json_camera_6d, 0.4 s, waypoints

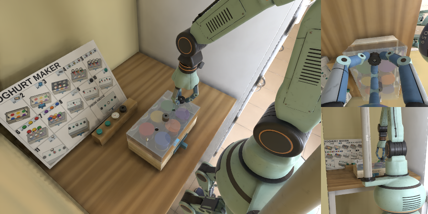R 82 -34 756, -4 63 78, 31 75 -59, 26, tips 0 -21 147, 18 11 147, -19 10 147. Base. Camera 1527, 4 -63 -78
{"arm": {"position": [0.082, -0.034, 0.756], "rotation": [0.950, -0.215, 0.228, 0.310, 0.748, -0.586], "gripper": 0.026, "thumb": [0.000, -0.021, 0.147], "index": [0.018, 0.011, 0.147], "middle": [-0.019, 0.010, 0.147]}, "base": [0.000, 0.000, 0.000]}

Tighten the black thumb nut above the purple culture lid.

{"arm": {"position": [0.082, -0.034, 0.756], "rotation": [0.950, -0.214, 0.228, 0.309, 0.749, -0.586], "gripper": 0.008, "thumb": [0.000, 0.000, 0.135], "index": [-0.007, -0.004, 0.130], "middle": [0.009, -0.005, 0.130]}, "base": [0.000, 0.000, 0.000]}
